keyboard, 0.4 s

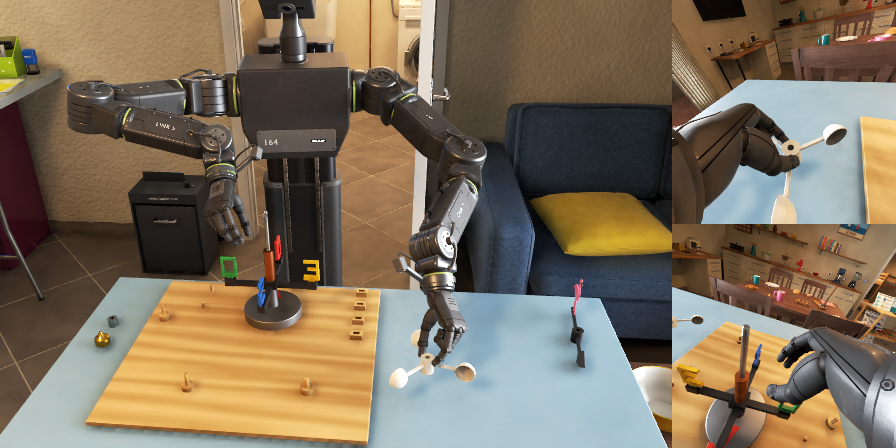R -198 598 1093, 40 89 -22, -26 -12 -96, 32, tips 13 17 104, 20 62 105, 5 62 105, -8 33 55, -18 33 50. L 151 729 876, -38 87 -33, -60 4 80, 10, tips 13 -24 105, 13 -55 105, 5 -38 54, -9 -36 47, -18 -35 44. Base. Camera 797, -1 47 88, 100 2 0

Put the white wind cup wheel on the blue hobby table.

R> d20 f4 s2 q1 L> f23 q1 x10
